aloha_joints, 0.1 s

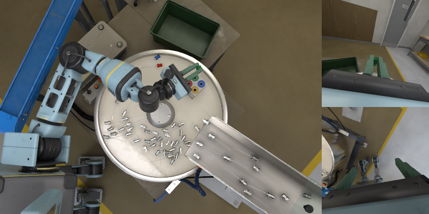R joints 162 38 -77 103 -51 115 -103, 395 -176 283, 0 0 -100, 0 -100 0, 110. L joints 142 77 -94 111 23 -75 75, 616 550 213, 77 60 -21, 62 -79 -1, 12. Torso joints 263. Base. Camera 498 290 1042, 0 14 -99, 100 5 0
[2.474, 1.343, -1.633, 1.929, 0.406, -1.312, 1.315, 0.11, 2.828, 0.664, -1.346, 1.789, -0.892, 2.007, -1.801, 1.00, 0.263, 0.000, 0.000, 0.000]

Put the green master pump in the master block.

[2.444, 1.330, -1.643, 1.926, 0.354, -1.316, 1.369, 0.00, 2.827, 0.664, -1.345, 1.789, -0.891, 2.006, -1.801, 1.00, 0.263, 0.000, 0.000, 0.000]
